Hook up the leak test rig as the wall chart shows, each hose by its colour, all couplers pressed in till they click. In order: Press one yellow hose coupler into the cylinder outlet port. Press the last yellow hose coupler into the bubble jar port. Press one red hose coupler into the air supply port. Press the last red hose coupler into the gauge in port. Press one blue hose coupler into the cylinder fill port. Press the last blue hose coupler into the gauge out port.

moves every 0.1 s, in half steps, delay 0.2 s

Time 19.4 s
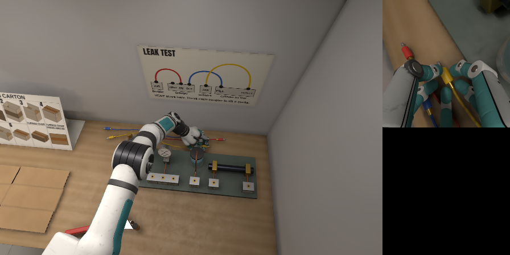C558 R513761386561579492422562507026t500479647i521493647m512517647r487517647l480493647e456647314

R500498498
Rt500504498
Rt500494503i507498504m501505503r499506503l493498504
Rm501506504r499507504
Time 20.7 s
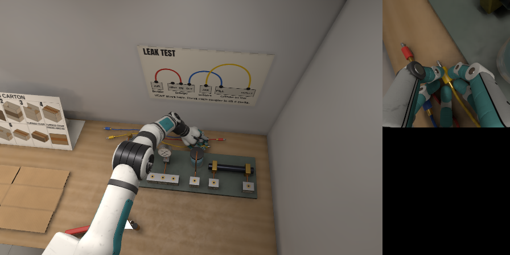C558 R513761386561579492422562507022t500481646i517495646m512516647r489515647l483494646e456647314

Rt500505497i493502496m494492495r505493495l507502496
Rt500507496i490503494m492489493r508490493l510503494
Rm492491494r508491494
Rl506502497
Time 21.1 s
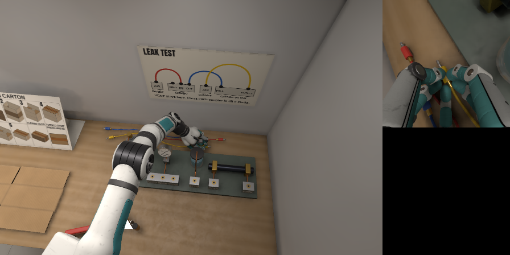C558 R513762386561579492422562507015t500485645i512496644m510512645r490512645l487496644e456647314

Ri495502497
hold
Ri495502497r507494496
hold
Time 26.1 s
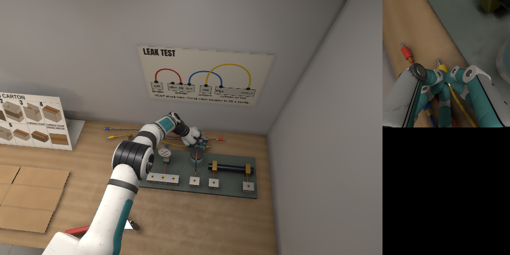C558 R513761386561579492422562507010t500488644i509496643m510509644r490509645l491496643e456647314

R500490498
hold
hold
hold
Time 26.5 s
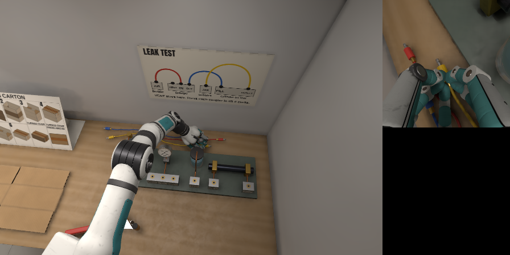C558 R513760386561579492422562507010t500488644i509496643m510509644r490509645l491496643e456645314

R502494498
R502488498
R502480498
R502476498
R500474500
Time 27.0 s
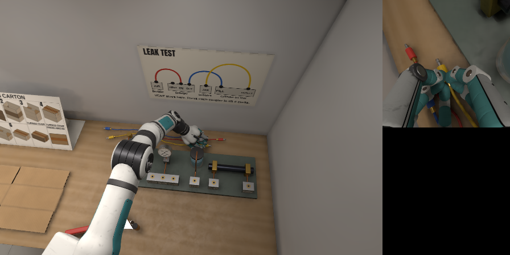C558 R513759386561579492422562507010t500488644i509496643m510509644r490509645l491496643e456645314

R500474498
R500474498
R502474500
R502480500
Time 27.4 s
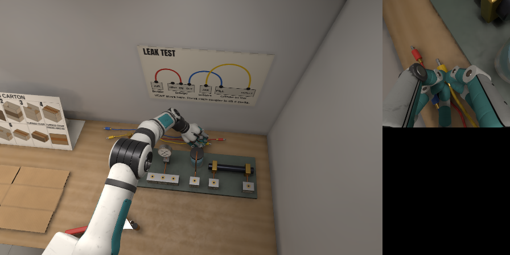C558 R513753386561579492422562507010t500488644i509496643m510509644r490509645l491496643e456640313

R500486500
R500490498
hold
hold
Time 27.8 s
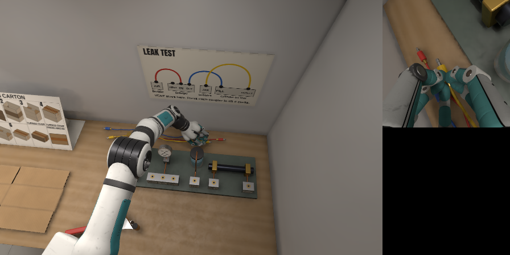C558 R513750387561579492422562507010t500488644i509496643m510509644r490509645l491496643e456638313

hold
R500486498
R500470498502498498500
R499452496502496498500
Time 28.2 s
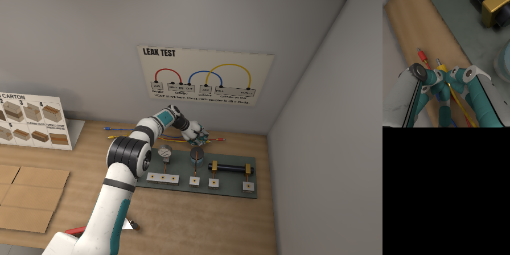C558 R513749387561579492422562507010t500488644i509496643m510509644r490509645l491496643e456637313

R497440495500494498500
R497434495500494498500
R497436495500496498500
R497436495500496498500
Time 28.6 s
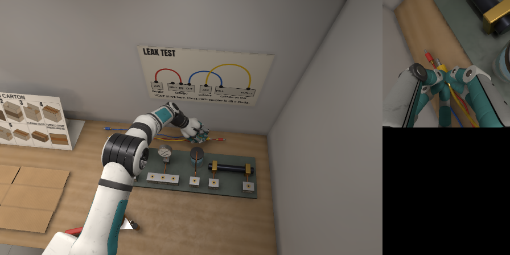C558 R513739387563578495422563505010t500488644i509496643m510509644r490509645l491496643e455627310

R499434496500494498500
R499432496500494498500
R497432495500494498500
R495434495500494498500
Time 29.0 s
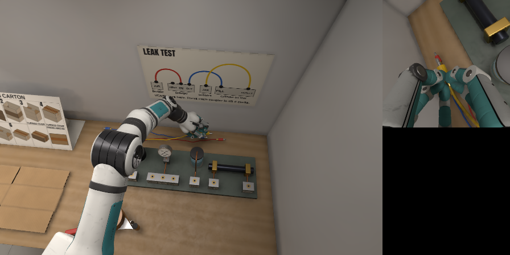C558 R512727386564577497423564503010t500488644i509496643m510509644r490509645l491496643e453619307

R493436493501494496500
R493436493501492496500
R493436495501492496500
R491436494501492494500
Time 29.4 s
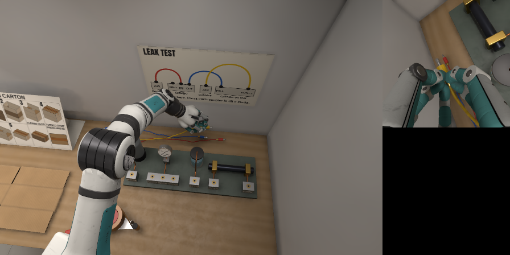C558 R511713386565576501424565499010t500488644i509496643m510509644r490509645l491496643e452609302

R491436494501492494500
R491434494501492496500
R489436492499494496500
R488436489499494494500
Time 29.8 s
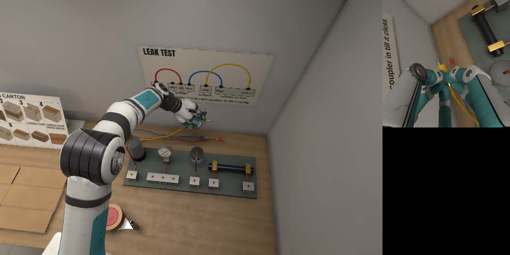C558 R509699385568573506427568495010t500488644i509496643m510509644r490509645l491496643e449600296

R487436491501492494500
R485436491501492496500
R485438491501492496500
R483438491501492496500
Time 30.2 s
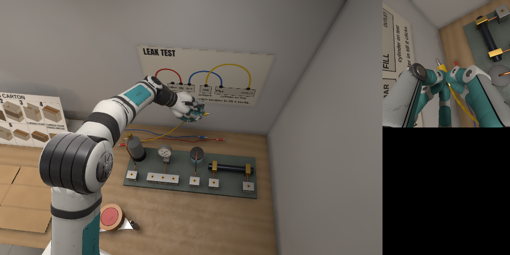C558 R506684384571570510431571490010t500488644i509496643m510509644r490509645l491496643e445591287

R483438491501492494500
R485448493501494496500
R491462494500496498500
R497478495
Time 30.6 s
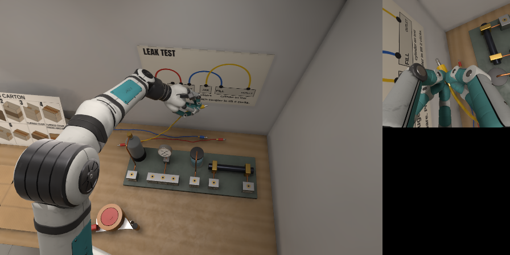C558 R503672383572568515434574487010t500488644i509496643m510509644r490509645l491496643e443586282

hold
hold
hold
hold
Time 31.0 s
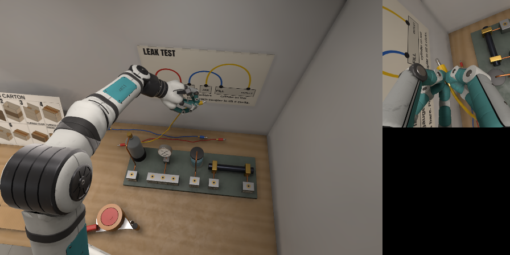C558 R501667382572567516435574486010t500488644i509496643m510509644r490509645l491496643e442584279

hold
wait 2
R500494498
R500484498e499488504
R503472496e499474504
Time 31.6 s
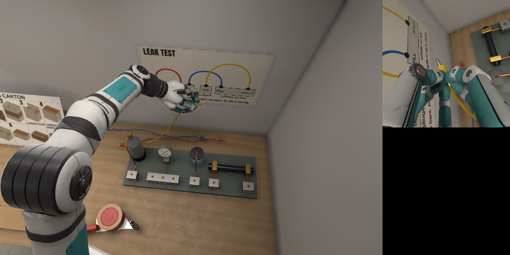C558 R501667382573567516435574486010t500488644i509496643m510509644r490509645l491496643e442584279

R503462496e499464504
R501454496e500460502
R500444498e500456500
R501446496e500456500
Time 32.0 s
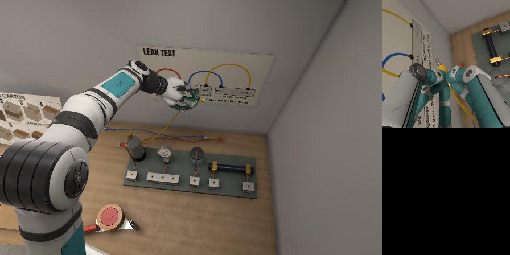C558 R501661382573567516435574486010t500488644i509496643m510509644r490509645l491496643e442577279

R503454496e500458502
R503454496e500460502
R500456498e500462502
R501460496e500462502
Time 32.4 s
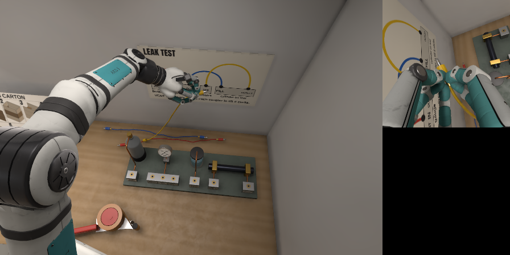C558 R501651382573567516435574486010t500488644i509496643m510509644r490509645l491496643e442570279

R501460496e499462504
R503456496e500460502
R501458496e500460502
R501458496e500460502
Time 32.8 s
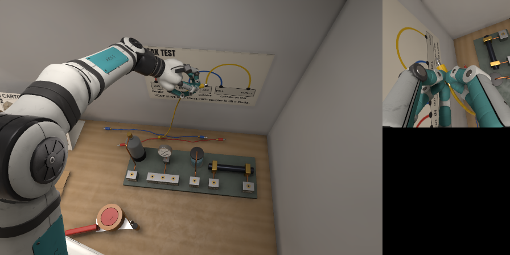C558 R501642383573567516435574486010t500488644i509496643m510509644r490509645l491496643e442561279

R501458496e499460504
R503454496m493494495e500460502
R503456496e500462502
R501460496e499464504
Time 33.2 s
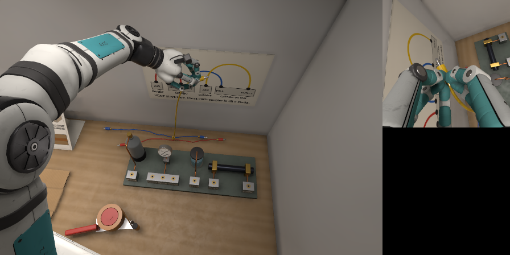C558 R501632382573567516435574486010t500488644i509496643m510509644r490509645l491496643e442550279

R501460496e499462504
R501458496e499460504
R503458496e499460504
R503464496e501462506
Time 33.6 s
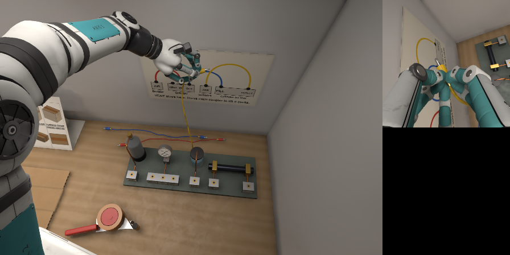C558 R501625382573567516435574486010t500488644i509496643m510509644r490509645l491496643e442543279

R501476496e501470506
R501488496
hold
hold
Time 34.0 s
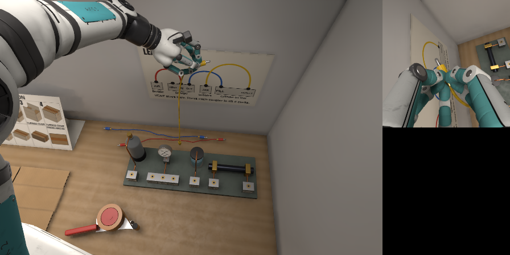C558 R501617382573567516434574486010t500488644i509496643m510509644r490509645l491496643e442535279

hold
hold
hold
hold
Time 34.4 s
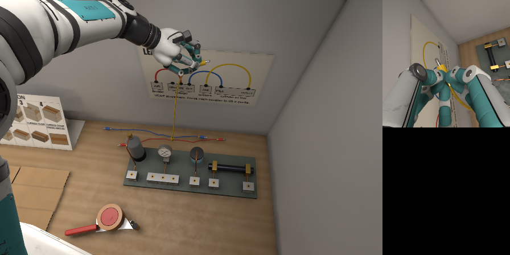C558 R501617382573567516435574486010t500488644i509496643m510509644r490509645l491496643e442535279

hold
hold
hold
hold
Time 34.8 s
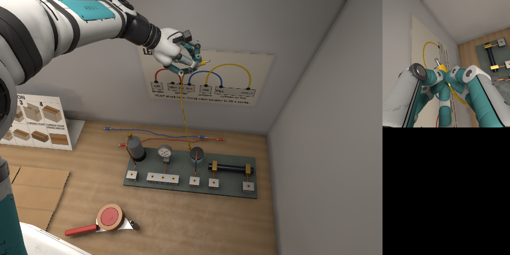C558 R501617382573567516435574486010t500488644i509496643m510509644r490509645l491496643e442535279

hold
hold
hold
hold
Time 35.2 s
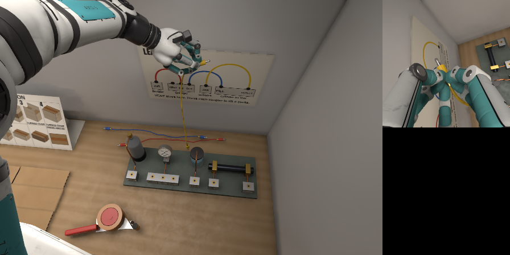C558 R501617382573567516435574486010t500488644i509496643m510509644r490509645l491496643e442535279

hold
hold
hold
hold
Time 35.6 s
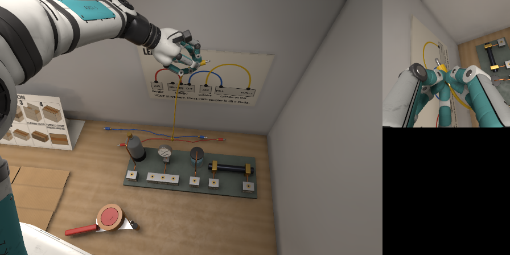C558 R501617382573567516435574486010t500488644i509496643m510509644r490509645l491496643e442535279

hold
hold
hold
hold
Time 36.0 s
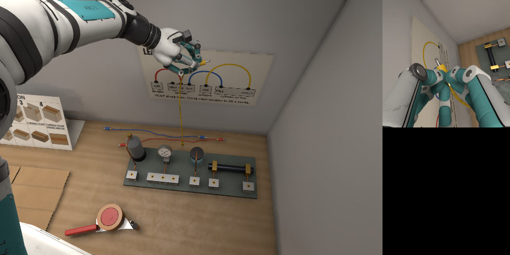C558 R501617382573567516435574486010t500488644i509496643m510509644r490509645l491496643e442535279

hold
hold
hold
hold
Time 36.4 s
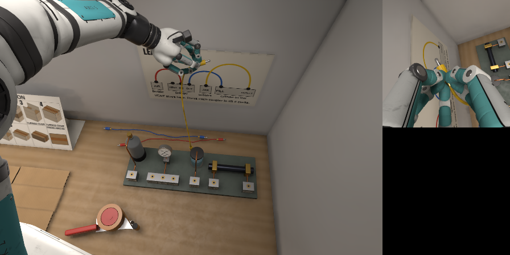C558 R501617382573567516435574486010t500488644i509496643m510509644r490509645l491496643e442535279

hold
hold
hold
hold
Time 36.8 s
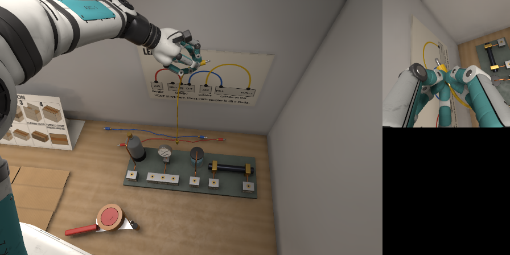C558 R501617382573567516435574486010t500488644i509496643m510509644r490509645l491496643e442535279

hold
hold
hold
hold
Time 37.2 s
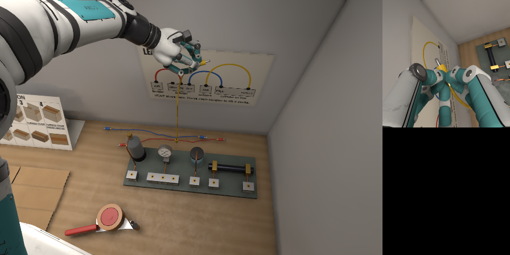C558 R501617382573567516435574486010t500488644i509496643m510509644r490509645l491496643e442535279

hold
hold
hold
hold
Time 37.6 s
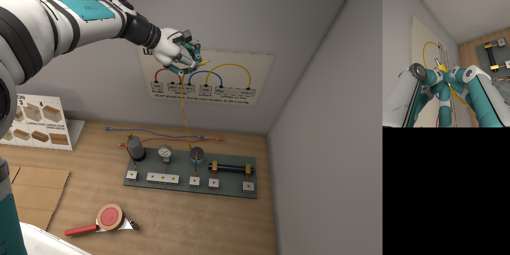C558 R501617382573567516435574486010t500488644i509496643m510509644r490509645l491496643e442535279

hold
hold
hold
hold
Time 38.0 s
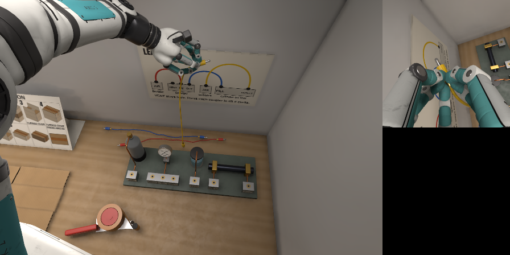C558 R501617382573567516435574486010t500488644i509496643m510509644r490509645l491496643e442535279

hold
hold
hold
hold
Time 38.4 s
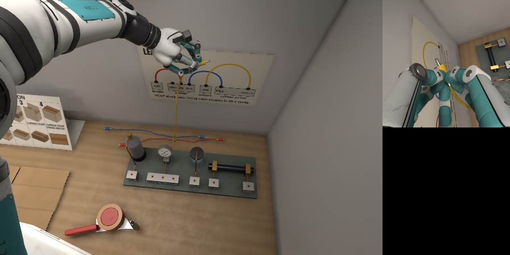C558 R501617382573567516435574486010t500488644i509496643m510509644r490509645l491496643e442535279

hold
hold
hold
hold
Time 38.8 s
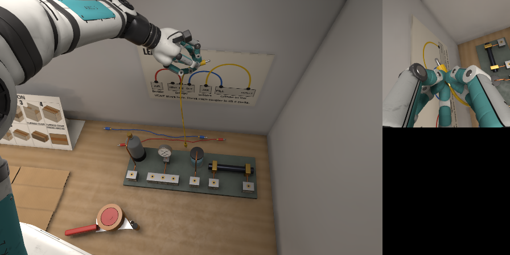C558 R501617382573567516435574486010t500488644i509496643m510509644r490509645l491496643e442535279

hold
hold
hold
hold
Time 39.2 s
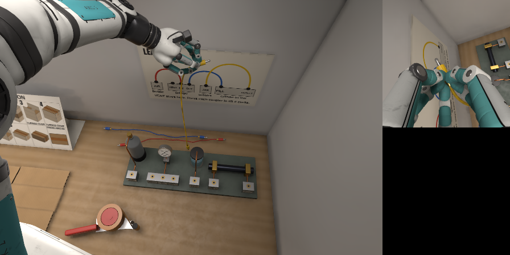C558 R501617382573567516435574486010t500488644i509496643m510509644r490509645l491496643e442535279

hold
hold
hold
hold
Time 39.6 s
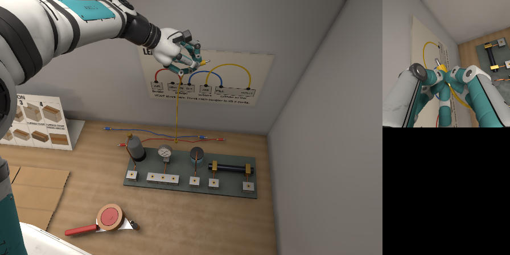C558 R501617382573567516435574486010t500488644i509496643m510509644r490509645l491496643e442535279

hold
hold
hold
hold
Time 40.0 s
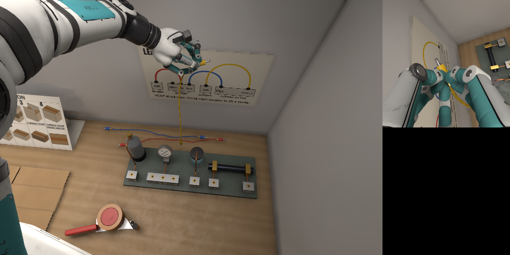C558 R501617382573567516435574486010t500488644i509496643m510509644r490509645l491496643e442535279

hold
hold
hold
hold
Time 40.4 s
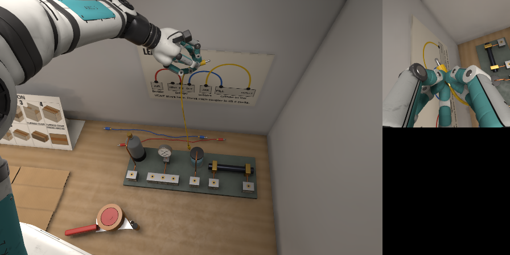C558 R501617382573567516435574486010t500488644i509496643m510509644r490509645l491496643e442535279

hold
hold
hold
hold
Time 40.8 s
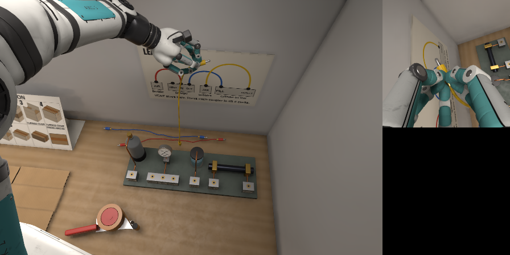C558 R501617382573567516435574486010t500488644i509496643m510509644r490509645l491496643e442535279

hold
hold
hold
hold
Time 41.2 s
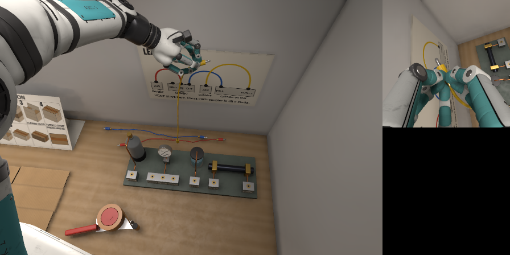C558 R501617382573567516435574486010t500488644i509496643m510509644r490509645l491496643e442535279

hold
R503480496500500498500
R503462496
R503442496500498498500
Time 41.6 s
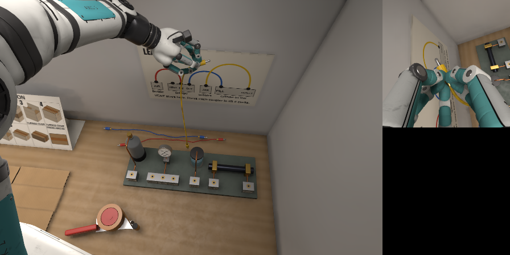C558 R501617382573567516435574486010t500488644i509496643m510509644r490509645l491496643e442535279

R503428494500498498500
R504424493500498498500
R502426490501498496500
R503432486
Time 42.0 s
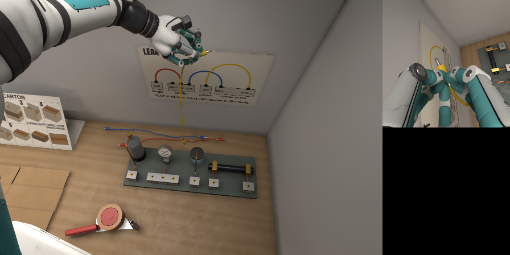C558 R501604382574566517436576485010t500488644i509496643m510509644r490509645l491496643e442531274

R501438484500500498500
R501444484501500496500
R501452486
R503460484500498498500
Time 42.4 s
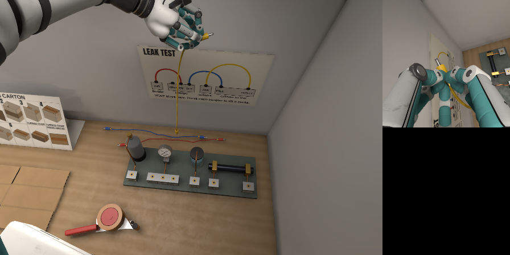C558 R501590380575564518438577485010t500488644i509496643m510509644r490509645l491496643e441528269

R503470482500498498500
R502482480
R500490478502500498500
R498496469
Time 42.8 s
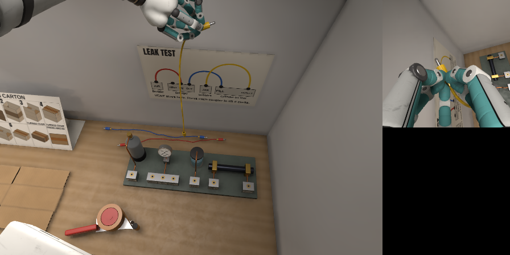C558 R502583377576562519440578485010t500488644i509496643m510509644r490509645l491496643e440526265

R498498461500500500500
R497500451
R497498444500500502500
R496498438
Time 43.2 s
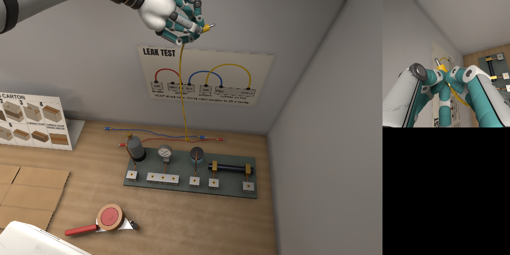C558 R501582372576562520440579485010t500488644i509496643m510509644r490509645l491496643e440524260

R495500434500500502500
R491498431
R489496431
R489498433498500502500
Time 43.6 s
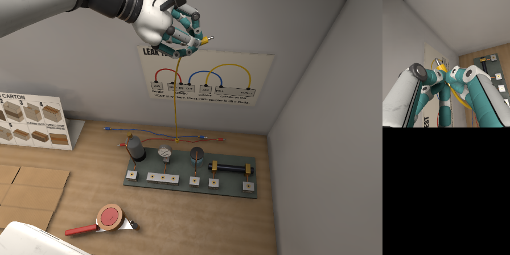C558 R500582360576562520440578485010t500488644i509496643m510509644r490509645l491496643e438520249

R488500436497500504500
R487498440
R488496447500502502500
R487498453499502504500
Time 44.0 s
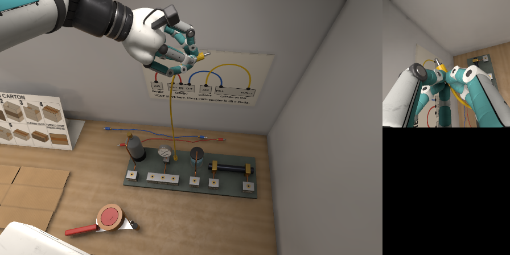C558 R496582346575563520439578484010t500488644i509496643m510509644r490509645l491496643e436518235

R486504457499504504500
R487510461499506506500
R487514463499506506500
R489518463499506506500
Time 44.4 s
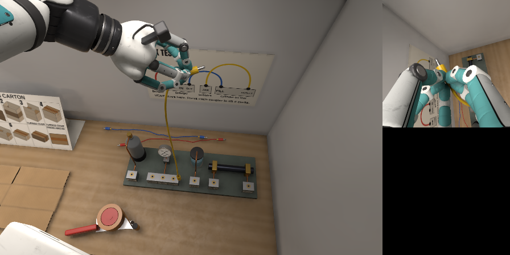C558 R493583335574565518437576485010t500488644i509496643m510509644r490509645l491496643e435518224

R489522461499506506500
R489528463499504506500
R489534465499504506500
R488538467499506506500
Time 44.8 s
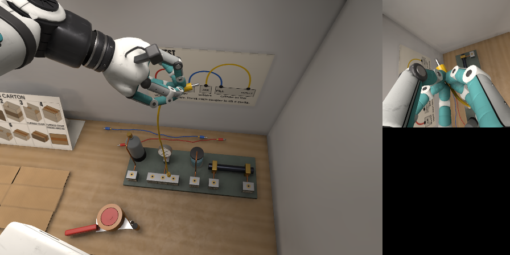C558 R489588327572568515433573487010t500488644i509496643m510509644r490509645l491496643e434519219

R488542469499506506500
R489548471499506506500
R489552471
R489554471499504504500
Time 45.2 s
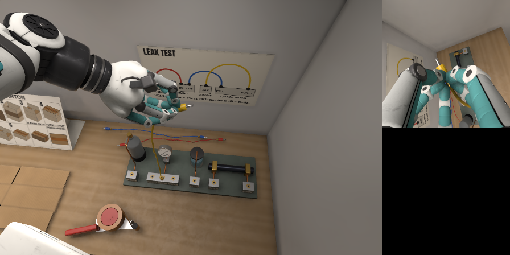C558 R487595321570570512430571489010t500488644i509496643m510509644r490509645l491496643e434519217

R489554473499506506500
R488558477498506508500
R486560479499504506500
R485562481499504506500
